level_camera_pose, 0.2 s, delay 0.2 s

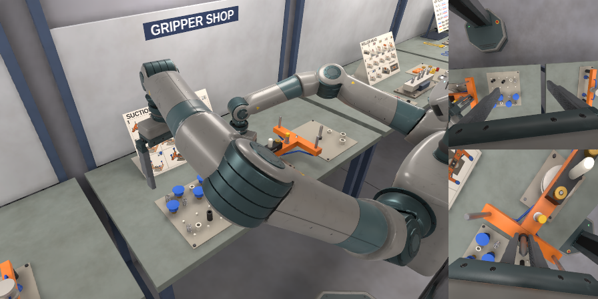R 46 774 944, 0 100 1, 91 0 -42, 25. L -140 512 604, 0 100 0, -73 0 -69, 128. Base. Camera 887, -1 59 81, 100 2 0
R511694486500600501591500458025 L465628401500600500427500431128 B500500500

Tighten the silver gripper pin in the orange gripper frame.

R511694486500600500584500555035
